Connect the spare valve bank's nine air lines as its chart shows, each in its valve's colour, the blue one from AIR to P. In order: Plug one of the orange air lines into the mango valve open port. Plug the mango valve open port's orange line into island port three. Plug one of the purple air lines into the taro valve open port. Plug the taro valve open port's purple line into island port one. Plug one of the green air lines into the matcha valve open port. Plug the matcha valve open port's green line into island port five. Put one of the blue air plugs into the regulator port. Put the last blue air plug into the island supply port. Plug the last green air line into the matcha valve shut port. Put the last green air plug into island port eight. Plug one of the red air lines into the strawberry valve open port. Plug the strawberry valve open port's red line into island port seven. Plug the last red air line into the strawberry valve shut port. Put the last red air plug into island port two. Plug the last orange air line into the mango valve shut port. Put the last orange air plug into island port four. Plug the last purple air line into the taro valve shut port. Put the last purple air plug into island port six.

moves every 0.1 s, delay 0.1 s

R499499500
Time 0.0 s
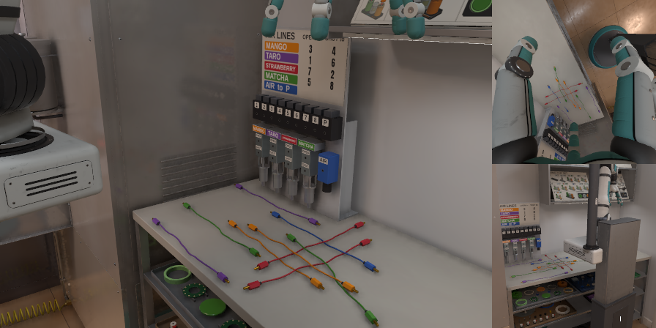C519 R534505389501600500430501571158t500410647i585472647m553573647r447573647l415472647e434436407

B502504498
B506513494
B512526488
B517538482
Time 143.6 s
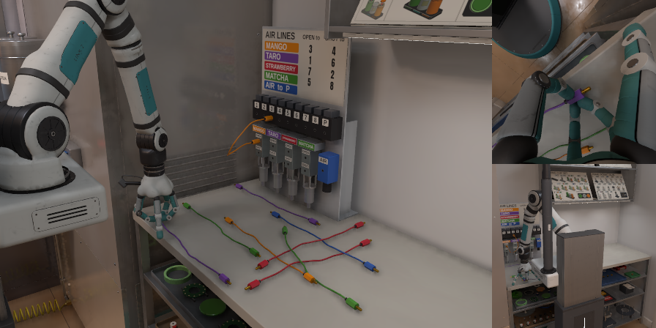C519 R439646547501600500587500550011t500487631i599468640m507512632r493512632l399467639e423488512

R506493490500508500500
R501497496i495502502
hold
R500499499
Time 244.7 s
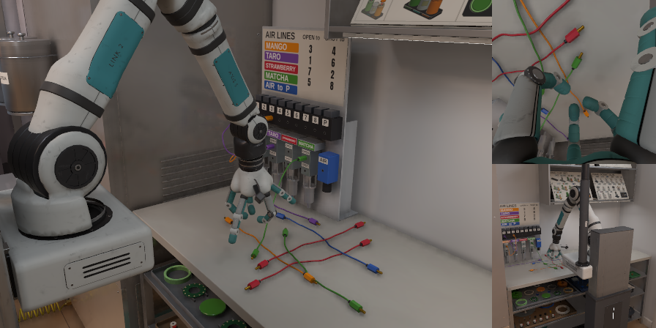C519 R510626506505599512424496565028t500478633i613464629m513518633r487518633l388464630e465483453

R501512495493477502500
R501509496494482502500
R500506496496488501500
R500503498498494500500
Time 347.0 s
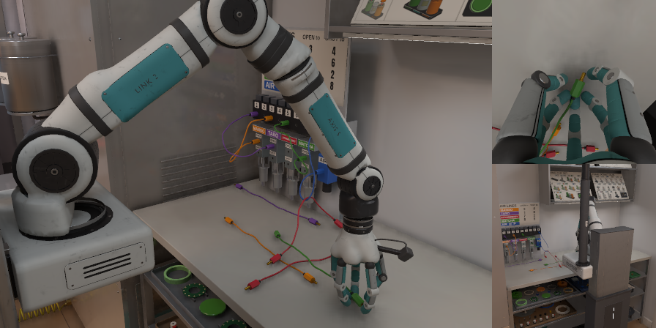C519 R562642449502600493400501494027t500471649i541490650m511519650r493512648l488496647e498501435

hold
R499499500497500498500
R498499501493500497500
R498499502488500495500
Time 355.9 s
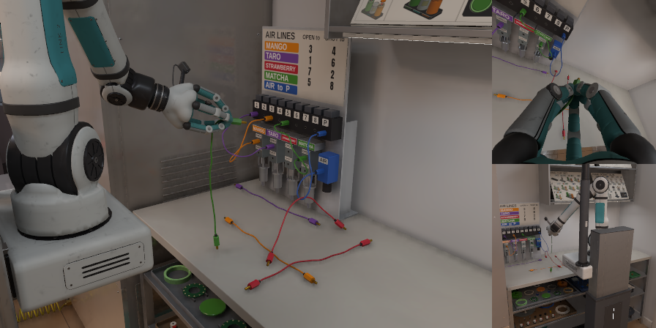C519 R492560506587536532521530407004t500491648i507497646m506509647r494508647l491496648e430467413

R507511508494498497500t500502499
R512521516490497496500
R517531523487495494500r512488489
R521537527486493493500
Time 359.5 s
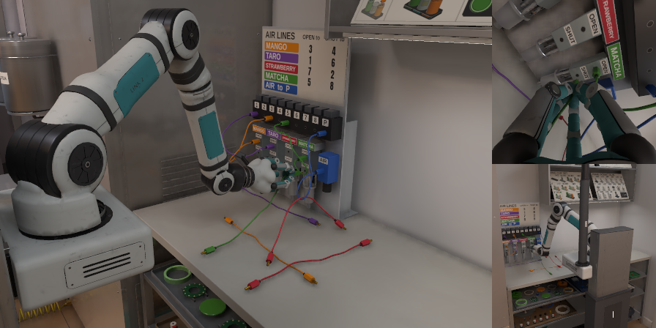C519 R535614558578516561563478426005t500488648i507496646m507509647r495506646l490496648e467511483

Rr513488489
R500498498
hold
hold
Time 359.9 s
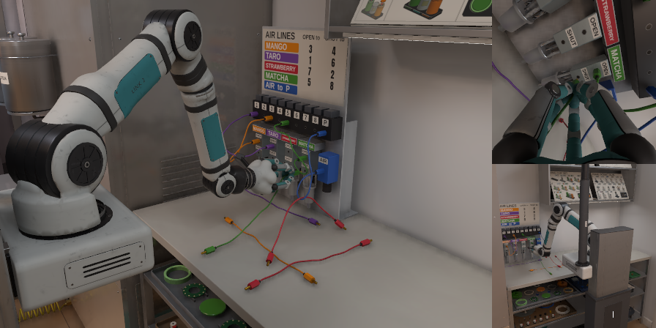C519 R535614558577515562564478426005t500488649i507497646m507509647r495507646l490496648e467511482

Rr512488489
R500498498
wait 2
R500499499
R502499502498499498500
R504498504496499497500r511487489
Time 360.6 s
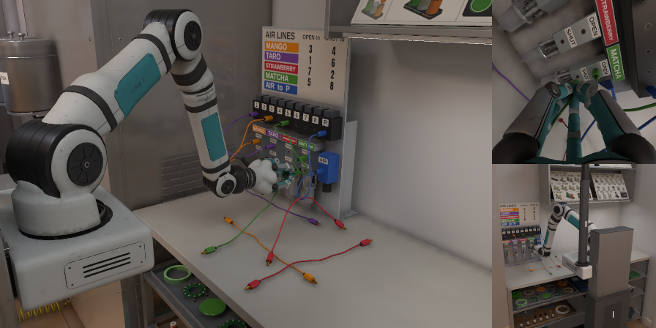C519 R536614558577515562564478426005t500488649i507497646m507509647r495507646l490496648e467511482

R504498503497499498500
R503500500
R503500499
R503500499
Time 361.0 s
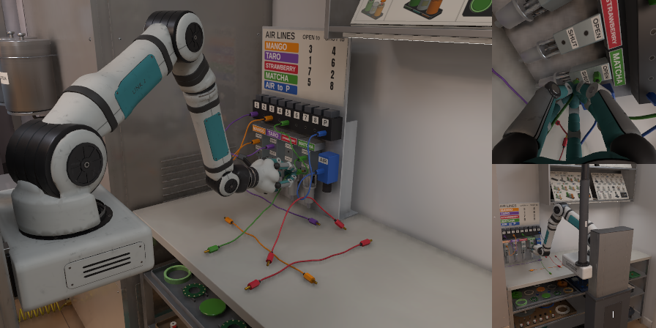C519 R537614560577515562564473428005t500488649i507497646m507509647r495506646l490496648e468512482

R502500499
R503499500
R504499501
R504499502
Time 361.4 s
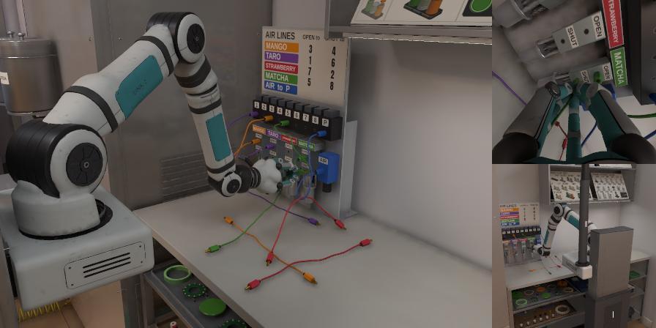C519 R539614560577515562564473428005t500488649i507497646m507508647r495506646l490496648e469513482

R503498502
hold
hold
hold
R505499502
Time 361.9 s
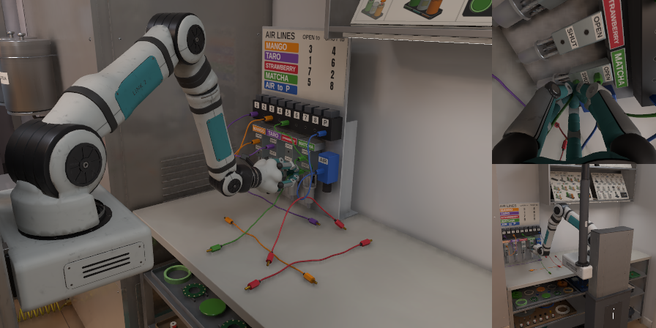C519 R539614561577515562564473428005t500488649i507497646m507508647r495506646l490496648e469513482

R507498503
R508498504
R510498505500500501500
R511498506
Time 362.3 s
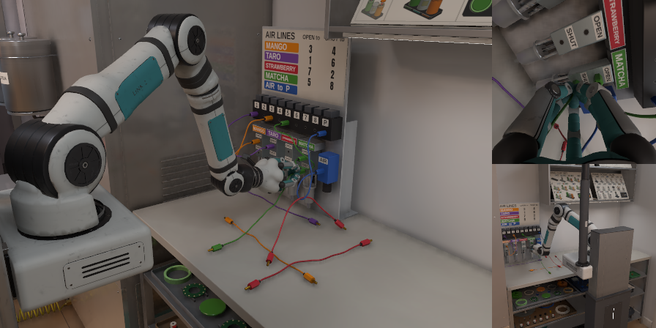C519 R540614562577515562564473428004t500488648i507497646m507508647r495506646l490496648e470514482

R512498507r505495496
R509499505r507493494
R509499506r509491492
Rt500505497r512488489
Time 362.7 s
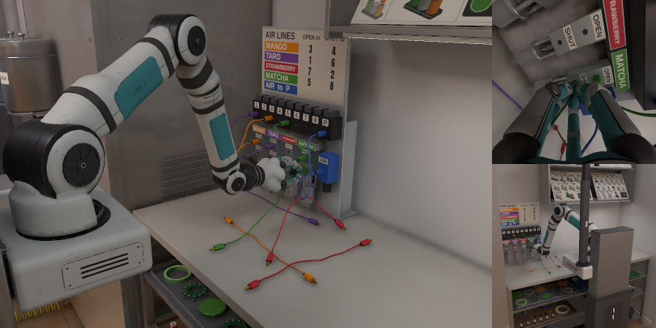C519 R541614562576516563564474428005t500489648i507497645m507509647r494507646l490496648e470514482

Rt500508496
R509499505t500510495r513489489
R506499503
R502499500t500503498r504495497
R499499498t500504497r506492495
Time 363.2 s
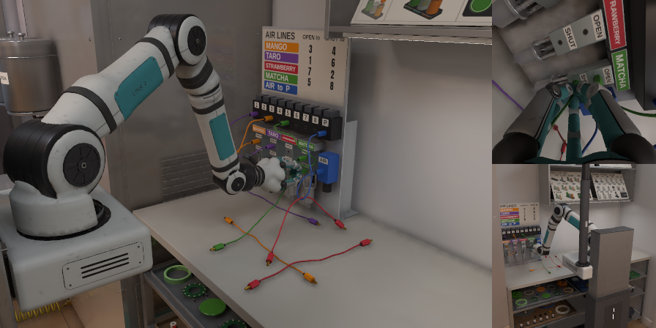C519 R541614562576516563564474428004t500490648i507497645m507509648r495507646l490496647e470514482

R497499496t500505496r508489493
R497499496t500507496
Rt500507497r509488492
Rt500503499r505494496l511503495
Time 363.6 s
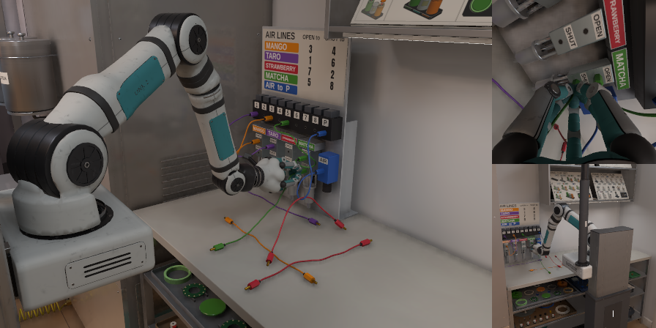C519 R541614562576516562564474428004t500490647i508497646m508509648r495507647l491496647e470513482

Rt500502499r503496497
Rt500493499i505499500m504507500r495507501l494498500
Rt500489499i508497501l492498501
Rt500489499i508497501m505507501r495507501l492498501
Rt500487499i508497500m505507500r495507500l492498500
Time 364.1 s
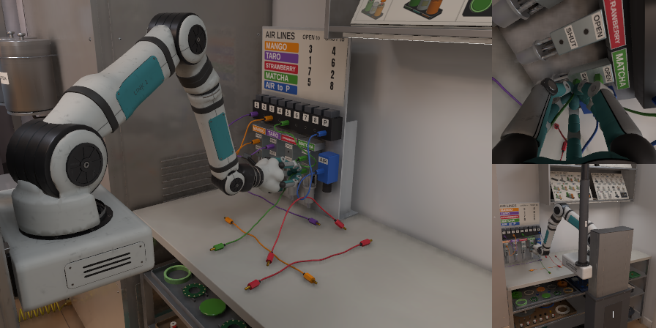C519 R540614561576516562564474428015t500484647i511497646m510513647r492511647l487496648e469513482

Rt500484500i508497500m505507500r495507500l492497500
Ri508497500m505507499r495507499l492497500
Ri508497499m505507499r495507499l492497499
Ri509497500m506508499r495507499l492498499
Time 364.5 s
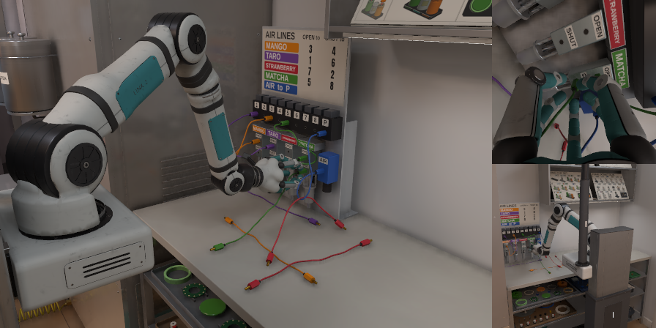C519 R540614561576516562564474428039t500466647i520493646m514520647r487519647l478493648e469513482

Ri511497501m506508500r494508500l492498499
Ri510497501r495507501l491497500
Rm503504501l494498500
hold
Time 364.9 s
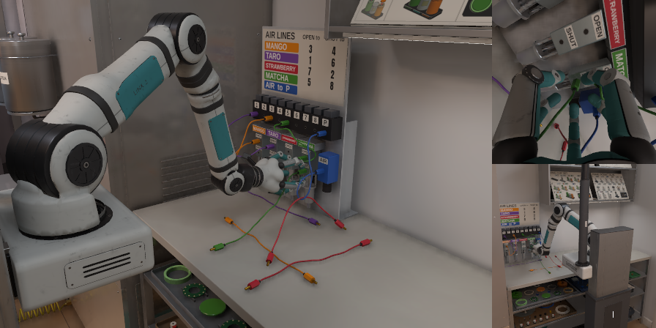C519 R540614561576516562564474428053t500464647i531490646m520527646r481527646l469490647e469513482

Rr499501500
R499498497
R494497494
R489496490
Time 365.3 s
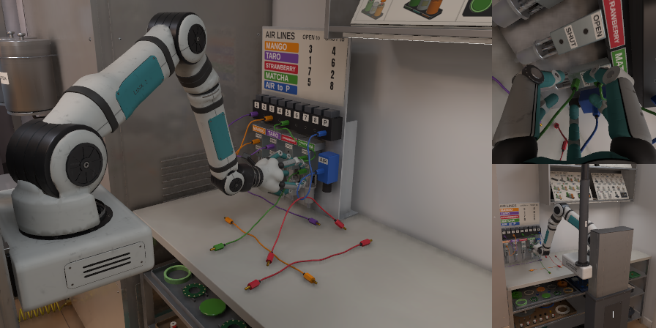C519 R540614561576516562564474428056t500463647i535489646m520528646r479529647l465489647e469513482

R486496488
R485496488
R480497484
R473499479
